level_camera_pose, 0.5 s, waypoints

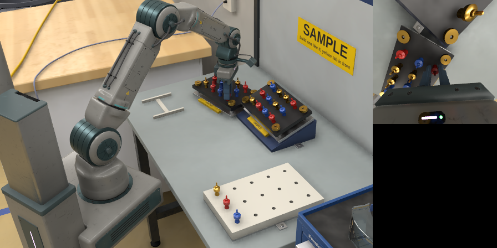R 81 914 1556, -2 100 1, -34 0 -94, 17. Base. Camera 1782, -4 55 83, 100 7 0
R520729639498600501466500406017 B500500500

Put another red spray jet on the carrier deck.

R520728639498600501466500406029
